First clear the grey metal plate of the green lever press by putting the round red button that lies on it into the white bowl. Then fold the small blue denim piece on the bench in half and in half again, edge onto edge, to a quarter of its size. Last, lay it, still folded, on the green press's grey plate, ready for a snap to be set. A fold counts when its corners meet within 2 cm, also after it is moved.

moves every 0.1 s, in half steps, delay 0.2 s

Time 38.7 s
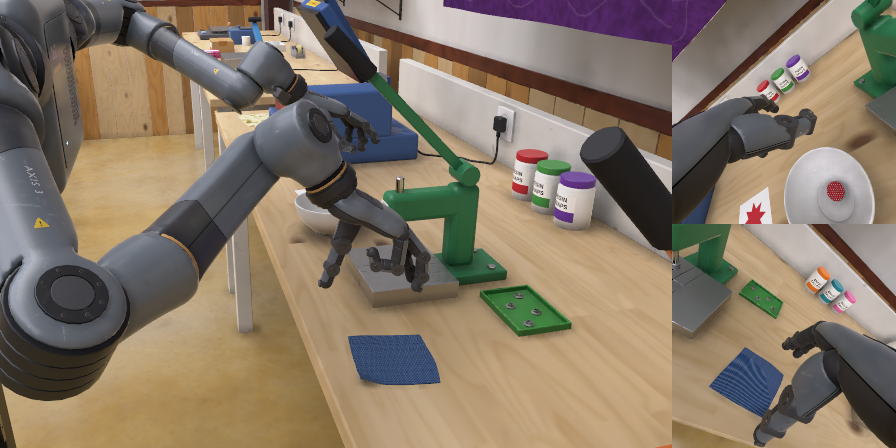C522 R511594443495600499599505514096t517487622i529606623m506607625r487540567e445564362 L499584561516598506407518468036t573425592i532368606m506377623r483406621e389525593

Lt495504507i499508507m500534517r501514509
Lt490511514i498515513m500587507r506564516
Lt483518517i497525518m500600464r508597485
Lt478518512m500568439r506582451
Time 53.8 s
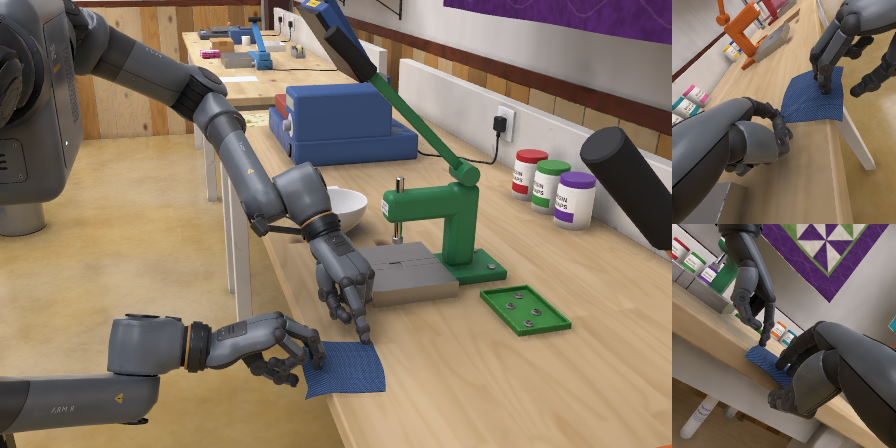C522 R488628440567574511573432512028t517525623i525568625m506569624r487540567e391577364 L503626470507599491436511576000t535423594i530390621m506460565r487463560e433557562

R513490499499484502500i500504500
R527500503 L500506500i500503502
R530504507i500498500
R525502507
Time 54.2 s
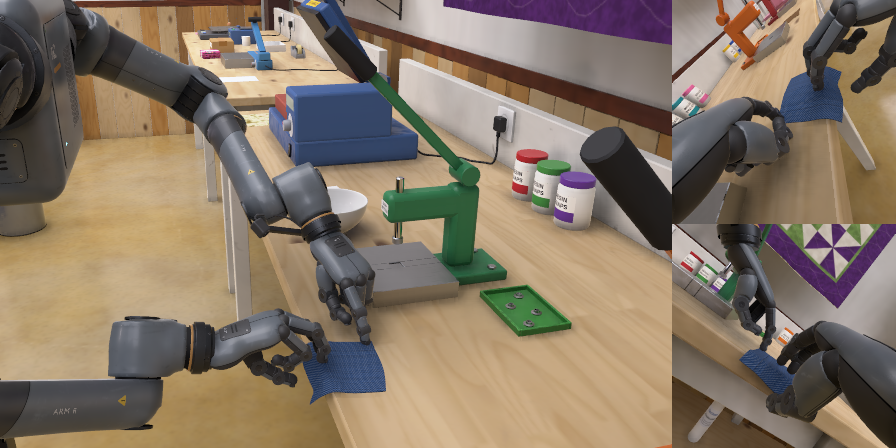C522 R489626440565574518572433519040t517519623i526577625m506575624r487540567e395573359 L503626470507599491436511576000t535423594i530390620m506460565r487463560e433557562

R518500504
R511500500 L500504500
hold
R502500501 L500506500
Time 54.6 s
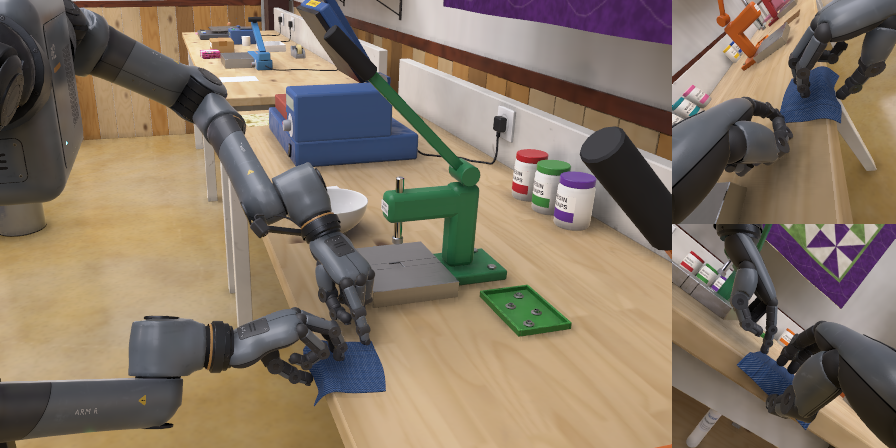C522 R494626441565574518571433520040t517519623i526575625m506575624r487540567e398575361 L503626470508599491436512576000t535423594i530390621m506460565r487463560e433557562

hold
hold
R496500498t500502500i500497500m500497500
R493500497t500505500i500495500m500495500 L500504500
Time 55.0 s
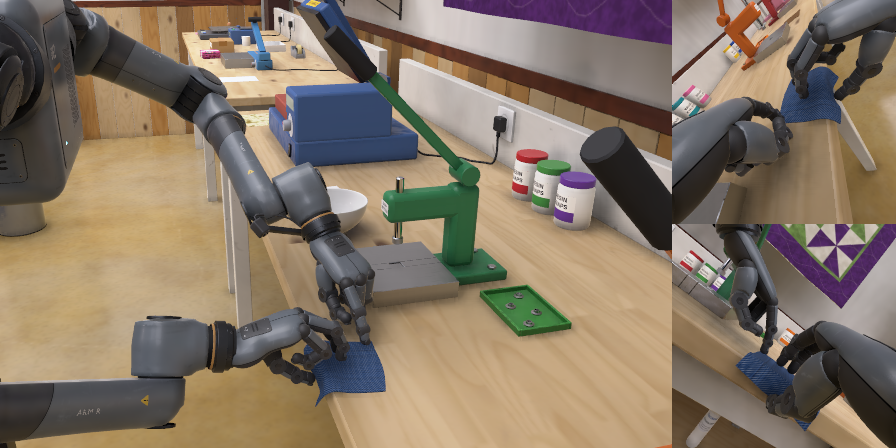C522 R495626441565574518571433520040t517519623i526575625m506575624r487540567e398576361 L503626470508599491436512576000t535423594i530390621m506460565r487463560e433557562

R493498497i500495500
R495496498t500504500i500495500m500495500
R495496498t500503500i500495500m500495500
R495496498t500503500i500495500m500495500
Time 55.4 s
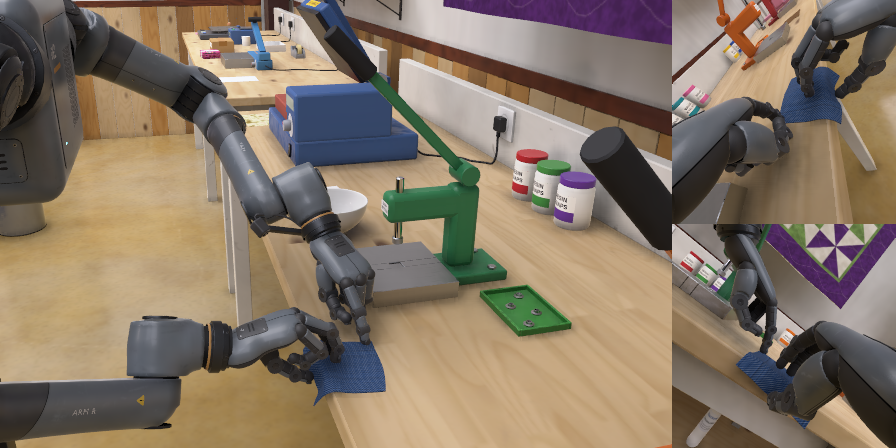C522 R493626441565574518571433520031t517523623i526570625m506571624r487540567e397575360 L503626470508599491436512576000t535423594i529390621m506460565r487463560e433557562

R496496498t500504500i499495500m500495500
R496496498t500504500i499495500m500495500
R496496498t500504500i499494500m500495500
R496496498t500504500i499494500m500495500
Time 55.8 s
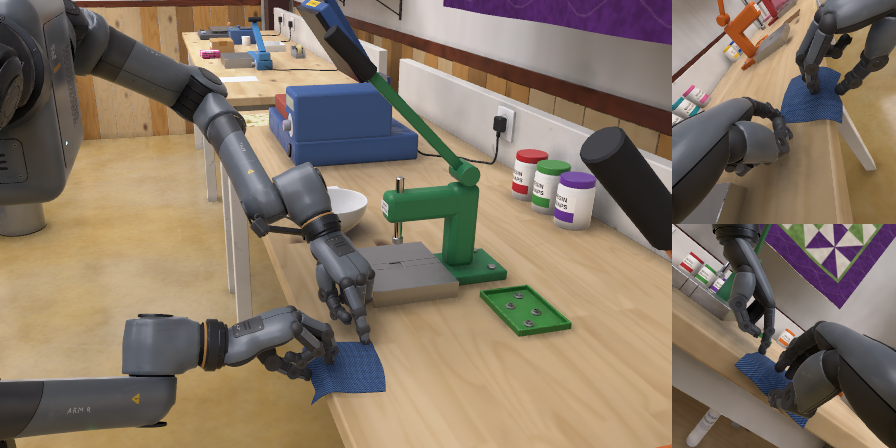C522 R492625441565574518571433520021t517526623i525564625m506564625r487540567e397574360 L503626470508599491436512576000t535423594i529390621m506460565r487463560e433557562

R496496498t500504500i499494500m500495500 Li500502500
R496498498t500504500i499494500m500495500
R497498501t500504500i499494500m500495500
R497498501t500504500i499493500m500495500 Li500502501
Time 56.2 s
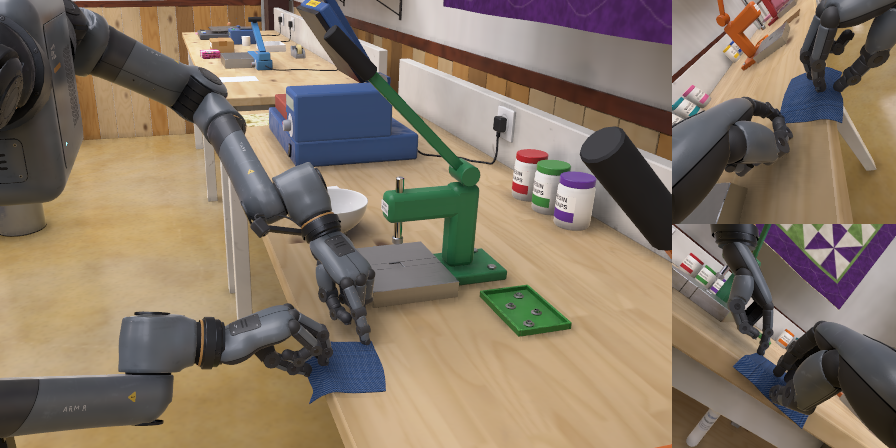C522 R491624440565574518571433520010t517531623i524557625m506558625r487540567e396573359 L503626470507599491436512576000t535423594i530390620m506460565r487463560e433557562

Rt500505500i500497499m500495500 L499506502
Rt500505500
Rt500505500
Rt500505500 L500504500
